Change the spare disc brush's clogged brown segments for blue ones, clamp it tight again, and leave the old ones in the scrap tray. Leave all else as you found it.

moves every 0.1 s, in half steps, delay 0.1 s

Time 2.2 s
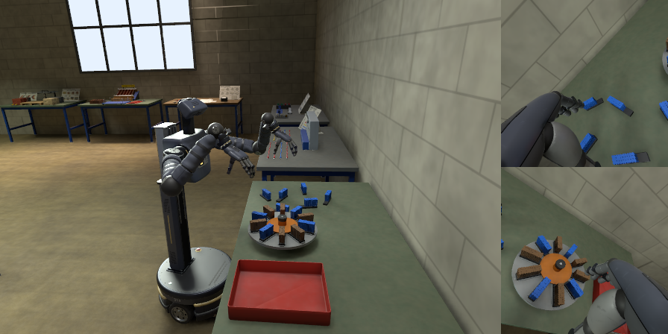C519 R481622588500600500595500468096t515488623i521606624m504606625r487607622l472604602e406628571 L542631689500600500405500532096t515512623i521394624m504394625r487393622l472396602e506639752

hold
R500494500 L500494500
R500482500e500482500 L500482500e500482500
R500466500e500466500 L500466500e500466500
R498452501e503456501 L498452501e500454500
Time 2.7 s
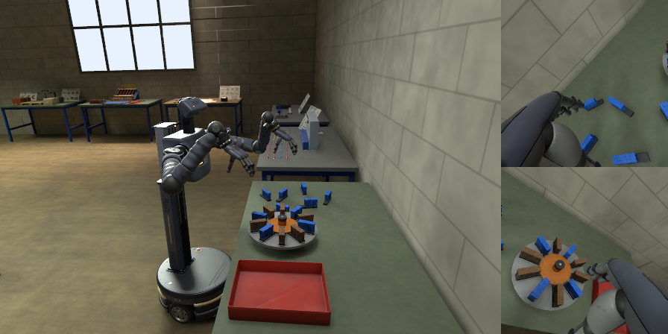C519 R481619588500600500595500468096t515488623i521606624m504606625r487607622l472604602e406627571 L542628689500600500405500532096t515512623i521394624m504394625r487393622l472396602e506638752

R498444501e506452501 L498446501e501450497
R501448502e503450501 L500448500e501450497
R500456500e500454500 L500456500e500456500
R500458500e500458500 L500458500e500458500
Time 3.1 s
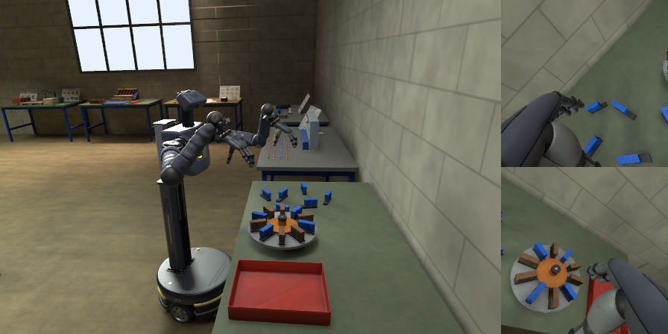C519 R481608588500600500595500468096t515488623i521606624m504606625r487607622l472604602e407617571 L542617689500600500405500532096t515512623i521394624m504394625r487393622l472396602e506628751

R500460500e497458499 L500460500e500460500
R500464500e497462499 L500462500e500460500
R498474501e492468498 L500472500e499470506
hold
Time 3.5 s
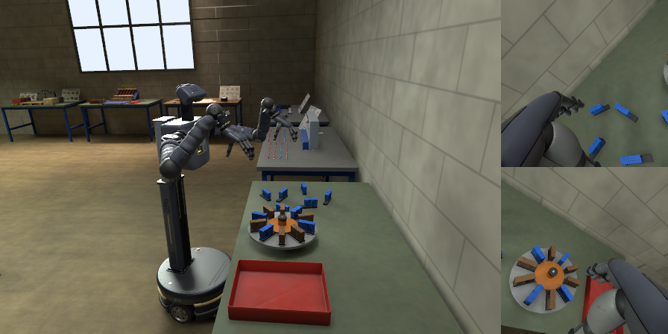C519 R481600588500600500595500468096t515488623i521606624m504606625r487607622l472604602e406608571 L542609689500600500405500532096t515512623i521394624m504394625r487393622l472396602e506619751

R500498500
hold
L500498500
hold
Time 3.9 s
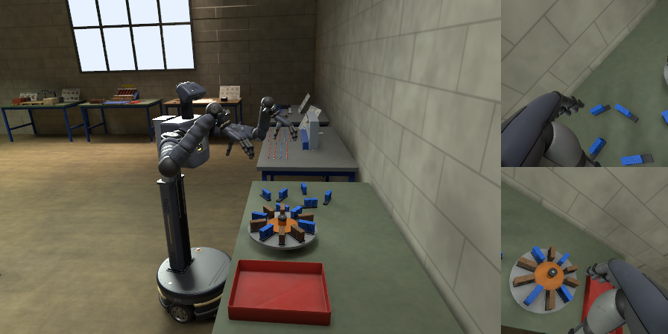C519 R481600588500600500595500468096t515488623i521606624m504606625r487607622l472604602e405606571 L542608689500600500405500532096t515512623i521394624m504394625r487393622l472396602e506617752

B500500499
B500500494
B500500485
B500500475
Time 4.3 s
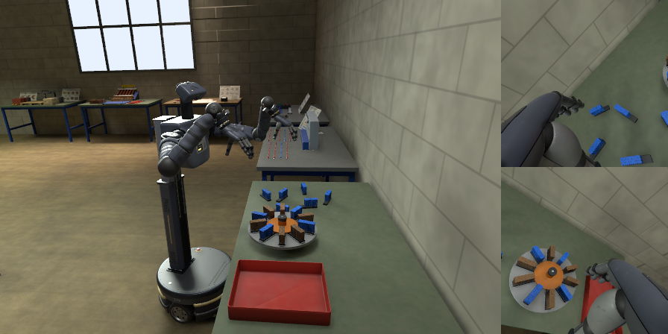C519 R480599587500600500594500467096t515488623i521606624m504606625r487607622l472604602e405606571 L541608688500600500406500533096t515512623i521394624m504394625r487393622l472396602e506617751

R496500498 B500500465
L498500497 B500500456
R496498498 B500500447
L498498497 B500500440
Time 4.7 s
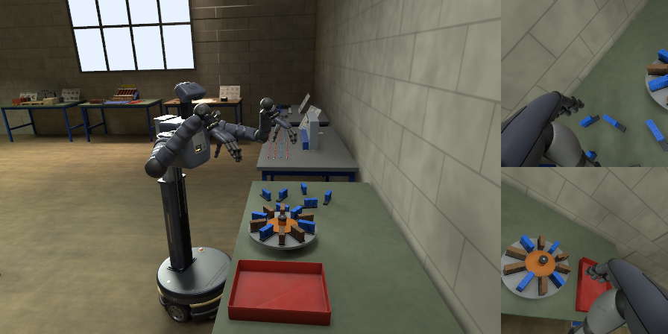C519 R466599578500600500590500456096t515488623i521606624m504606625r487607622l472604602e391606570 L538608671500600500410500544096t515512623i521394624m504394625r487393622l472396602e510617740

B500500433
R497500499 B500500427
B500500423
B500500420
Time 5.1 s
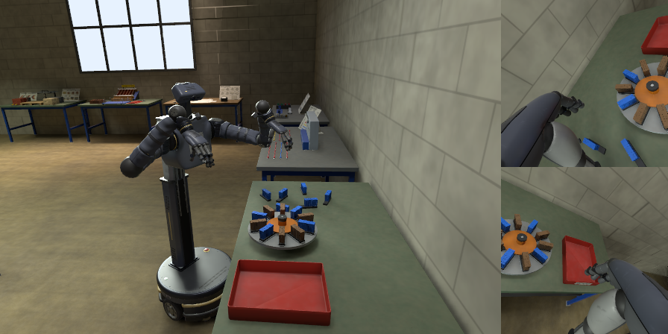C519 R433599564500600500578500437096t515488623i521606624m504606625r487607622l472604602e356606575 L525608638500600500422500563096t515512623i521394624m504394625r487393622l472396602e513617709

L498500501 B500500418
B500500417
B500500418
B500500419
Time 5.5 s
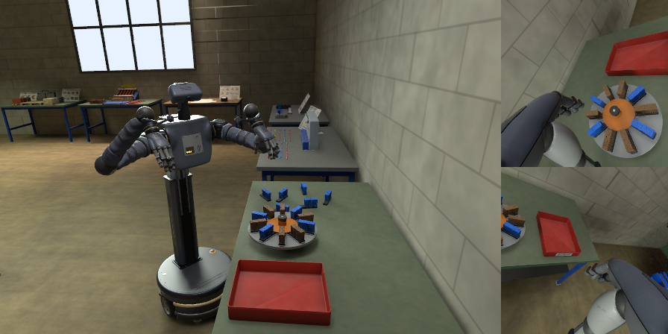C519 R401599558500600500562500422096t515488623i521606624m504606625r487607622l472604602e331606583 L506608611500600500438500578096t515512623i521394624m504394625r487393622l472396602e511617687

B500500422
B500500427
B500500433
B500500439
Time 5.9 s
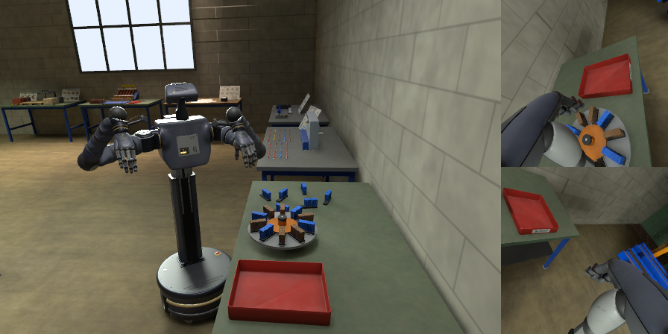C519 R366599560500600500543500410096t515488623i521606624m504606625r487607622l472604602e304606600 L480608588500600500457500590096t515512623i521394624m504394625r487393622l472396602e502617660

B500500446
B500500455
L503500501 B500500464
R504500500 L504500502 B500500473
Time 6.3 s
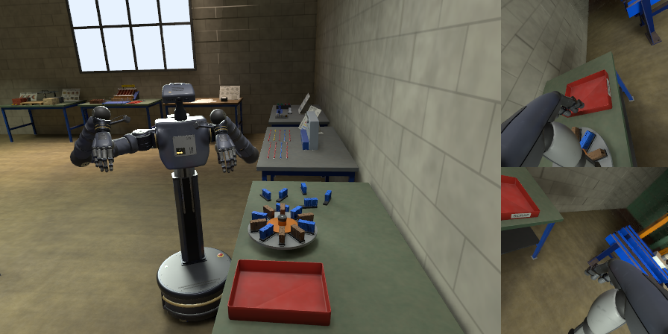C519 R343599565500600500529500404096t515488623i521606624m504606625r487607622l472604602e287606616 L461608575500600500471500596096t515512623i521394624m504394625r487393622l472396602e492617642

L506500501 B500500483
R504498500 L506500501
B505500499
B513500501
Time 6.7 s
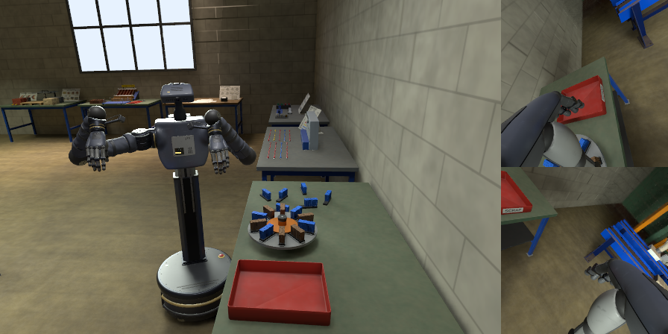C519 R338599567500600500525500403096t515488623i521606624m504606625r487607622l472604602e282606621 L456608573500600500475500597096t515512623i521394624m504394625r487393622l472396602e488617637

R502502496 B523500500
B532500500
B541500500
B549500500
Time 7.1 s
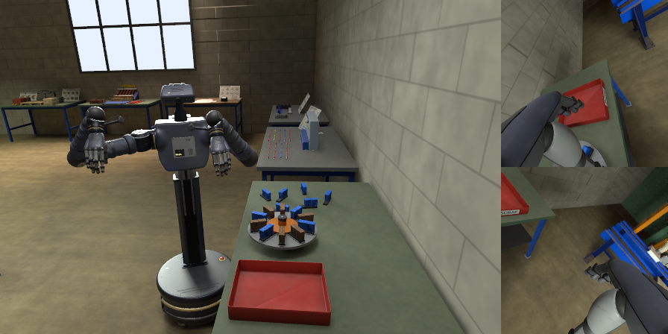C519 R340599557500600500525500403096t515488623i521606624m504606625r487607622l472604602e284606613 L458608562500600500475500597096t515512623i521394624m504394625r487393622l472396602e491617628

B556500500
B561500500
B565500500
B568500499
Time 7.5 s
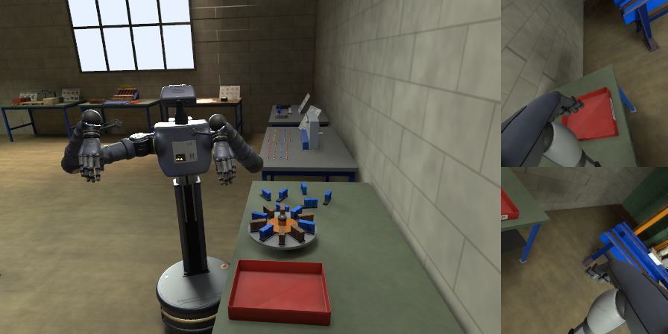C519 R347599534500600500525500403096t515488623i521606624m504606625r487607622l472604602e290606591 L464608539500600500475500597096t515512623i521394624m504394625r487393622l472396602e497617606

B570500499
B570500499
B569500500
B566500500
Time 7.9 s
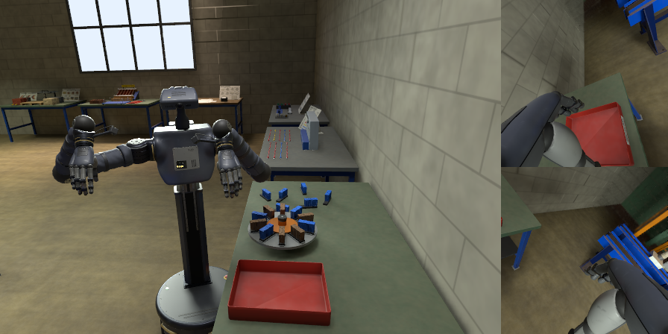C519 R354599505500600500525500403096t515488623i521606624m504606625r487607622l472604602e297606562 L472608510500600500475500597096t515512623i521394624m504394625r487393622l472396602e504617577

B562500500
B557500500
B550500500
B543500499
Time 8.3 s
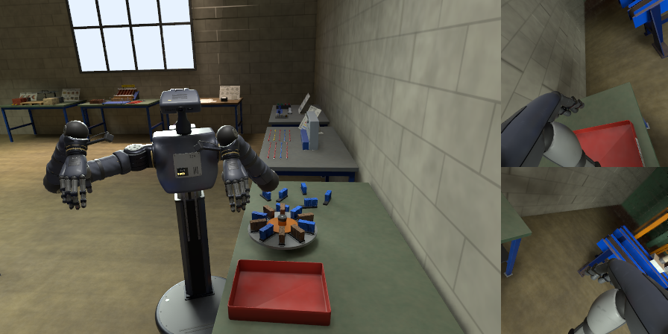C519 R361600477500600500525500403096t515488623i521606624m504606625r487607622l472604602e305606531 L479608482500600500475500597096t515512623i521394624m504394625r487393622l472396602e512617547

B535500499
B526500500
B516500500
B507500501
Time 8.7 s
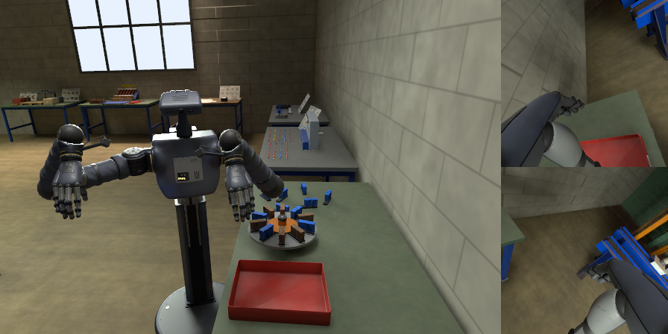C519 R364600465500600500525500403096t515488623i521606624m504606625r487607622l472604602e308606520 L481609470500600501475499597096t515512623i521394624m504394625r487393622l472396602e514617535

B501500505
B499500513
B499500524
R505500497 L504500500 B500500535
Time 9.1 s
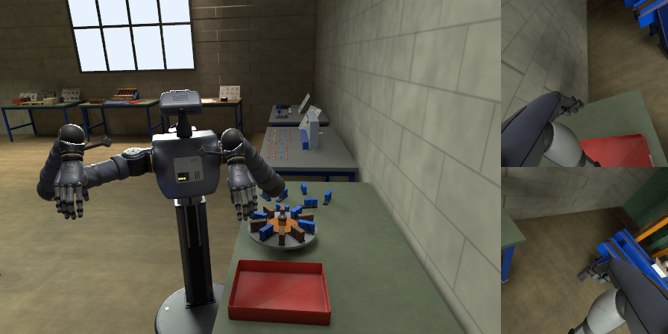C519 R368599465500600500528500404096t515488623i521606624m504606625r487607622l472604602e311606516 L486608474500600500472500596096t515512623i521394624m504394625r487393622l472396602e517617538

L506502499 B500500544
B500500551
R502498503 L502500503 B500500559
L500498504 B500500566
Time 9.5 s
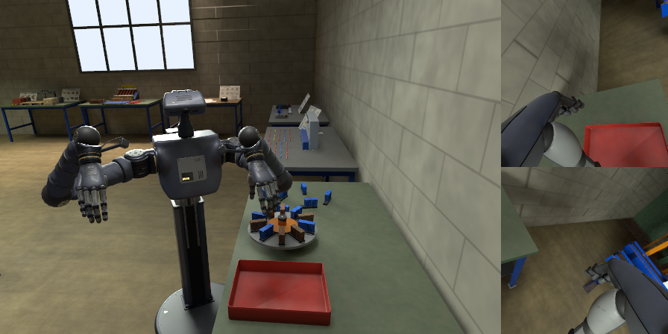C519 R391599458500600500542500409096t515488623i521606624m504606625r487607622l472604602e326606501 L506608485500600500458500591096t515512623i521394624m504394625r487393622l472396602e526617554

R503500501 B500500572
L503500501 B500500576
R503500501 B500500579
B500500581
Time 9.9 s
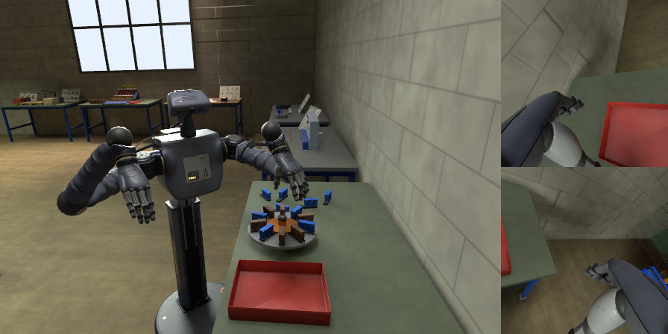C519 R425599456500600500561500421096t515488623i521606624m504606625r487607622l472604602e352606484 L531608508500600500439500579096t515512623i521394624m504394625r487393622l472396602e536617580

R499498503 B500500583
B500500583
B500500582
B500500579
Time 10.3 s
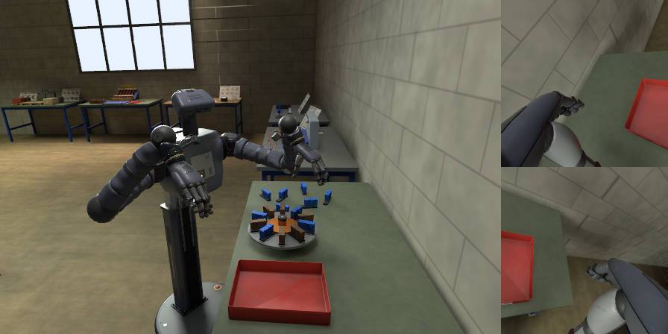C519 R462599463500600500578500438096t515488623i521606624m504606625r487607622l472604602e385606472 L552608539500600500422500562096t515512623i521394624m504394625r487393622l472396602e540617610

B500500575
B500500569
B500500563
R497500499 B500500556
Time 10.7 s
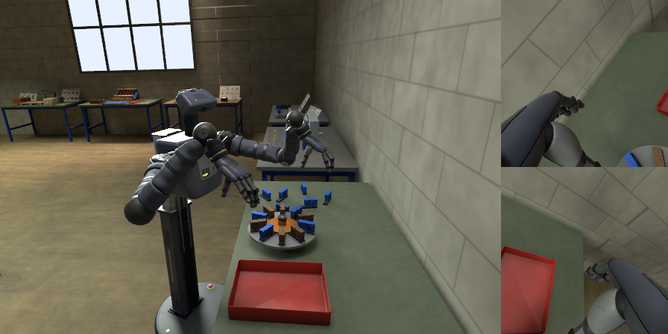C519 R491599476500600500590500455096t515488623i521606624m504606625r487607622l472604602e414606469 L564608568500600500410500545096t515512623i521394624m504394625r487393622l472396602e537617635

B500500548
R497500499 L499500498 B500500540
B500500531
R496500498 B500500521
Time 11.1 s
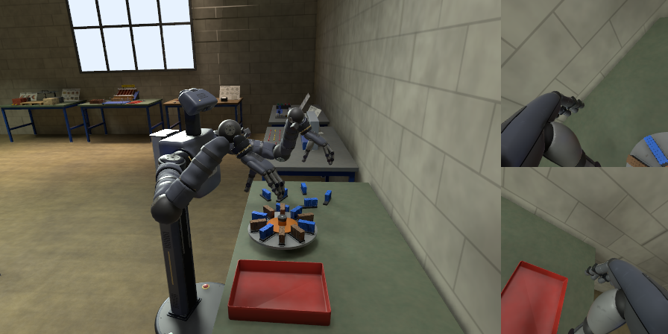C519 R506599485500600500594500466096t515488623i521606624m504606625r487607622l472604602e428606469 L568608585500600500406500534096t515512623i521394624m504394625r487393622l472396602e533617647

L498500497 B500500510
hold
hold
R499500498
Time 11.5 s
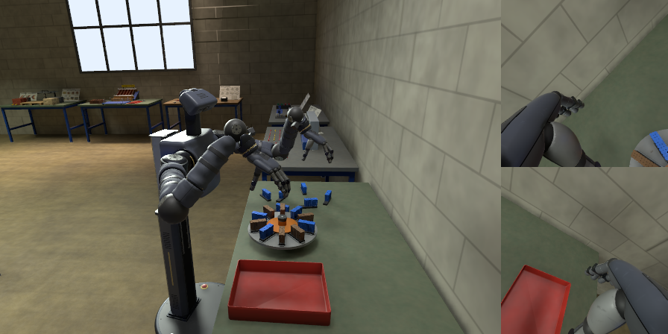C519 R509599488500600500595500469096t515488623i521606624m504606625r487607622l472604602e433606470 L568608589500600500405500531096t515512623i521394624m504394625r487393622l472396602e532617652

hold
hold
hold
Lr500503501
Li501500500m501500500r500525500l501510505
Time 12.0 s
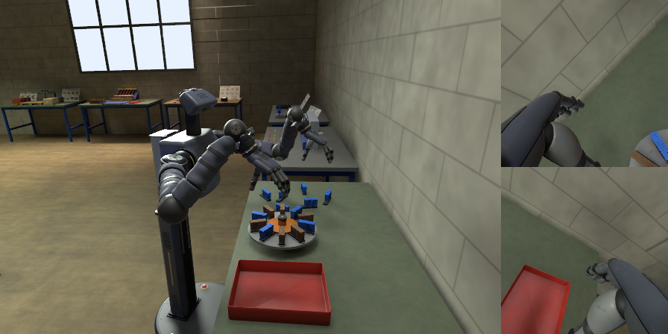C519 R509599487500600500595500469096t515488623i521606624m504606625r487607622l472604602e433606470 L568608589500600500405500531096t515512623i521394624m504394625r487393622l472396602e532617652

Li502500500m502500500r501555484l504540505
Li502500500r502559458l507562483
Lr502538446l506552457
Lr501512462l503524456
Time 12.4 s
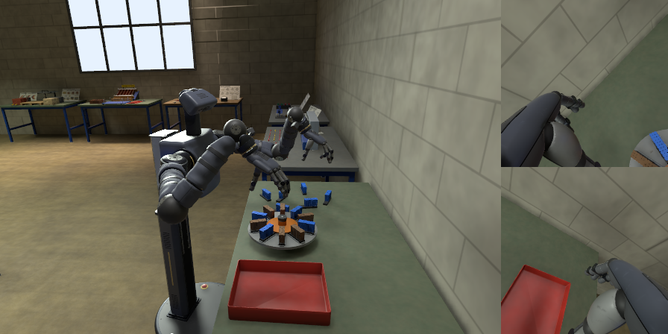C519 R509599487500600500595500469096t515488623i521606624m504606625r487607622l472604602e433606470 L568608589500600500405500531096t515512623i523395624m506394625r489455593l477451598e532617651

Lr501501485l500502474
Lr500499497l500499493
Lr500500499l501500498
Rr500498500 Lr500500499l501500498
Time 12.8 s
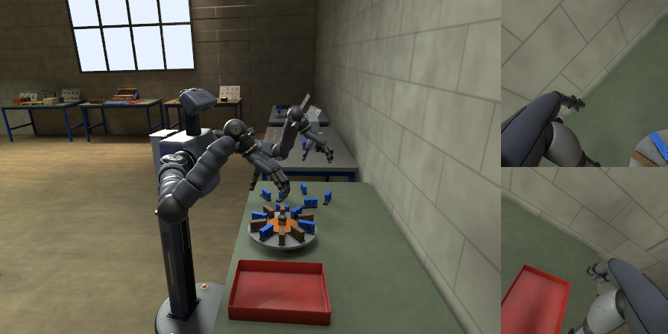C519 R509599487500600500595500469096t515488623i521606624m504606625r487607622l472604602e433606470 L568608589500600500405500531096t515512623i523394624m506394625r490460567l479461562e532617651

Ri501500500m501500500r500475500l501490505
Ri502500500m502500500r501445484l504460505
Ri502500500r502441459l507438483
Rr502462446l506448456
Rr501488462l503476456
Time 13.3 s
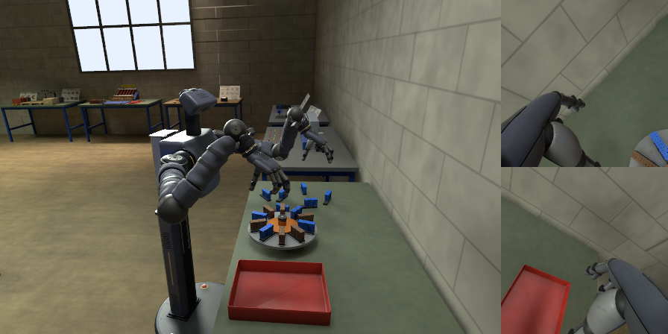C519 R509599487500600500595500469096t515488623i523605624m506606625r489545593l477549598e433606470 L568608589500600500405500531096t515512623i523394624m506394625r490460566l479461560e532617652

Rr501499484l500498474
Rl500501494
R500502504t500505501i501492501m500495500r500500499l500501496 L497504499500502500500t500495501i501508501m500505500
R503512520t500512501i500485501m500488500r500500499e494496499 L485518498500514500500t500488501i501515501m500512500e499510522
